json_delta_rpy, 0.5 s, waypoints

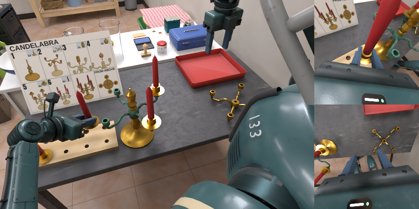R 390 -279 297, 0 0 -100, -34 -94 0, 60. L 565 165 146, 26 -78 -57, -95 -32 0, 26. Base. Camera 91 284 635, 52 -48 -71, -70 -72 -3

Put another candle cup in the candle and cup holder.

{"right": {"position": {"x": -0.1, "y": -0.1, "z": 0.1}}, "left": {"position": {"x": -9.1, "y": -6.3, "z": -62.4}, "rotation": {"roll": 0.1, "pitch": 0.0, "yaw": 0.0}, "grip": 0.01}}
